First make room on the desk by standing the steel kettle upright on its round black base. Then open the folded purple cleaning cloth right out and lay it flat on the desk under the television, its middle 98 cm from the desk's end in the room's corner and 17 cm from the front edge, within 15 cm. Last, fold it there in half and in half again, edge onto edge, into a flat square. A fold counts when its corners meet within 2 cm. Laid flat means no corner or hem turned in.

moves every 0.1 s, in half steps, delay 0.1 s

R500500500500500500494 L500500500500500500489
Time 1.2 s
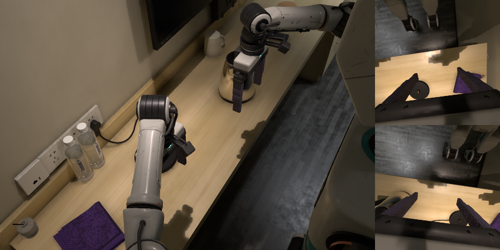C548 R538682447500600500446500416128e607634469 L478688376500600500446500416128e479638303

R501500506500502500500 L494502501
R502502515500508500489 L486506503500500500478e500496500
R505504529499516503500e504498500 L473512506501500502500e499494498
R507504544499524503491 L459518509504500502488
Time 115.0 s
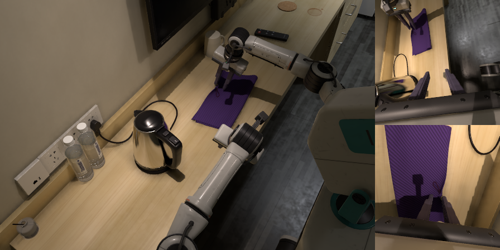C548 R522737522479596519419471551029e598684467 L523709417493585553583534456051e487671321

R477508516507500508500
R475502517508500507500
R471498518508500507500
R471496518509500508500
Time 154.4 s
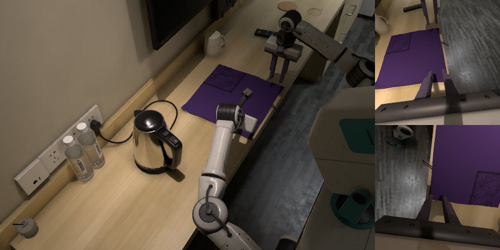C548 R580730518497600502416496554031e636685469 L543729460532579553584502446030e507691352

R500500500 L500500500
hold
R500502500 L500502500
R501512502499502498500 L502510499500502500500
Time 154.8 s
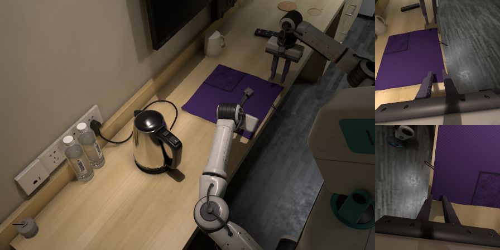C548 R580730518497600502416496554031e636685469 L543729460531579553584502446030e507691352

R505524504498504497500 L506520499500504500500
R503536505498504497500 L508532502500504500500
R505544504496504498500 L510540501500504500500
R504542502 L505538502
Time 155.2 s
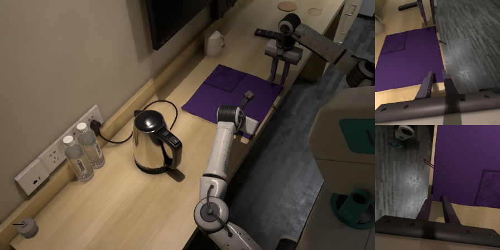C548 R581736519499600501417499556031e635687469 L544735460533579552583502444030e507694353

R500534500 L502530499500502500500
R500520500 L502520499
R500510500502500499493 L500512500500500500494
R500512500
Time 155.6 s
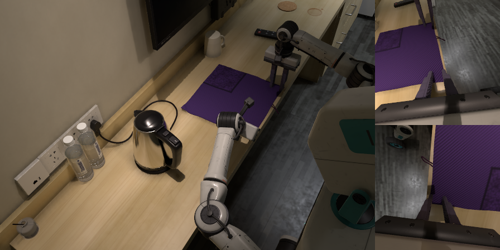C548 R581741519500600500418500557031e636688469 L545739460533578552582503443030e507697352

R500510500499498498490 L500512500497498499490
R498510501497498499490 L497512502497496499490
R495510503498498501490 L493512504498496501490
R496510505500496500490 L491512505499496503490
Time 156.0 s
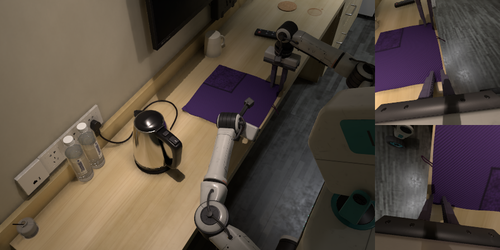C548 R581741519500600500417500556021e635688469 L545740460534578553583502444011e507697352

R494510506500496500490 L491512505499496503497
R494510506500498500490 L489512504
R494510506500498500494 L489512504497496502500
R494510506500496500494 L489512504
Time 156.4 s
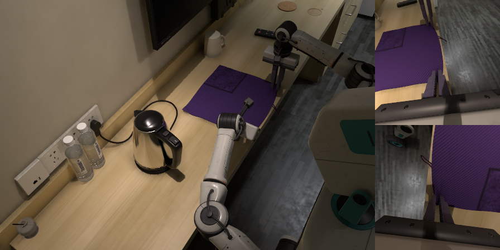C548 R580741520500600500416499554011e634688469 L544740461532578554584502446007e507697352

R494510506499496498494 L490512506498496501500
R494510506 L490512506
R494510506500498500500 L489512504
L492512502498496504500
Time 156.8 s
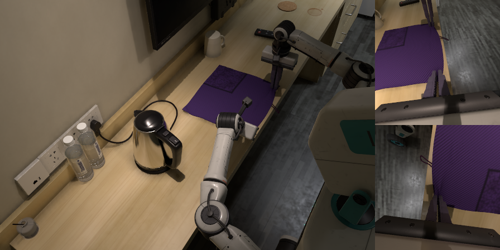C548 R579741520500600500415500552005e632688470 L543740462532578554585502448007e507697352

R498510504500498500500
R501506502500498500490 L496508500498498501500
R504500500500500500500 L499502498498500501500
R510488497500502500500 L504494495498502501500
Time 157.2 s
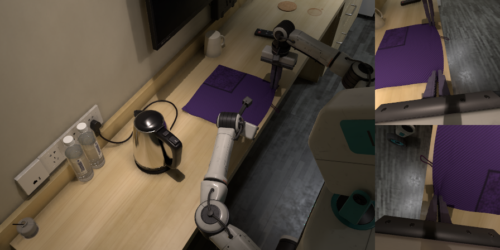C548 R579741520500600500414500552004e632688470 L543739462530578554586502449006e507696352

R516478491500504500500 L513484490498504501495
R523474484500504500500 L522478485
R532476480501504502500 L530480481499502503500
R539480476 L537484477
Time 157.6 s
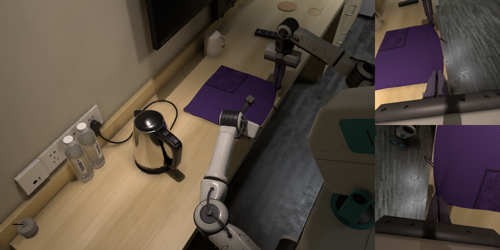C548 R583737518500600501416499554003e639687468 L546736459531579553585502447003e506694352

R542484472501500502500 L541484475
R540488473501500502500 L536486475499500503500
R537488477499500503500 L533490477
R527492482 L525492483
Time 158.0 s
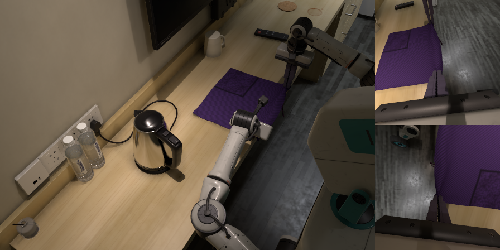C548 R592733512498600502416497554003e650688465 L555733454529580553585504447003e505691350

R516496488 L516494491
R507498496500500500500 L509498495
hold
R500500500
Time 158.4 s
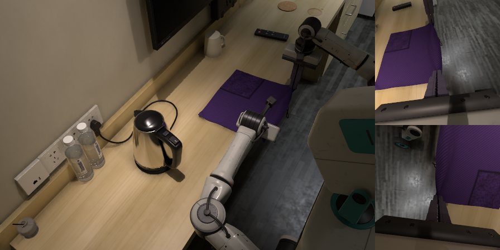C548 R595732510497600502416497554003e652689464 L558732452529580553585504447003e505690350

hold
hold
hold
hold
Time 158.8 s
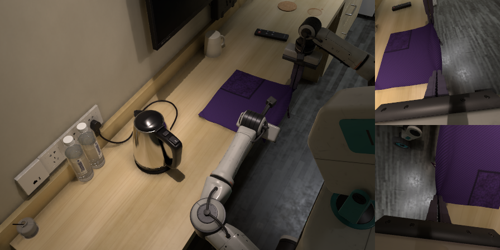C548 R595732510497600502416497554003e652689464 L558732452529580553585504447003e504690350

hold
hold
hold
hold
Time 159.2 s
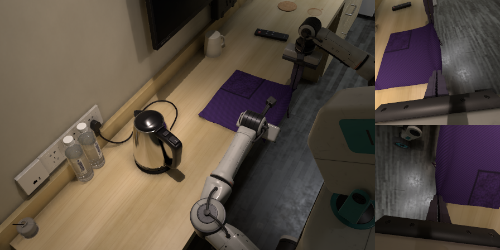C548 R595732510497600502416497554003e652689464 L558732452529580553585504447003e504690350

hold
hold
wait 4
R491492505501500502500 L492492507501500502500
R480482514504500502500 L482482513502498503500
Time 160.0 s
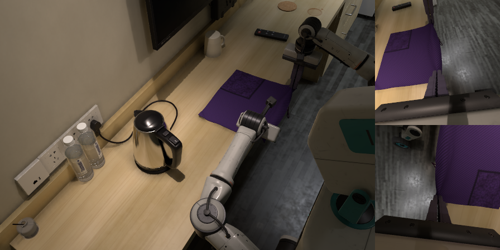C548 R595732510497600502416497554003e651689464 L558732452529580553585504447003e505690350

R466470521505500504500 L466470521506498506500
R453460531507500505500 L453462531509496508500
R444460539509500504500e446476514 L443460537510494510500
R439466542509500504500 L437464543514494513500
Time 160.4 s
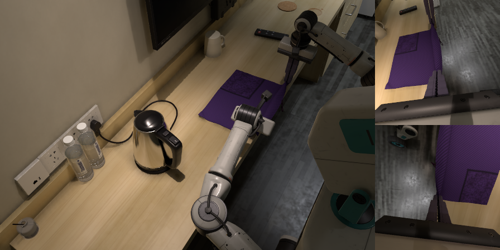C548 R584724517494600506416491554003e641685467 L548724459523578558586512450003e506686351

R437474543510500506500 L435474544517494513500
R435486544510500506500 L435484544517492513500
R437502543509502504500 L434500542517492513500
R438514540510500501500 L440514541516492512500
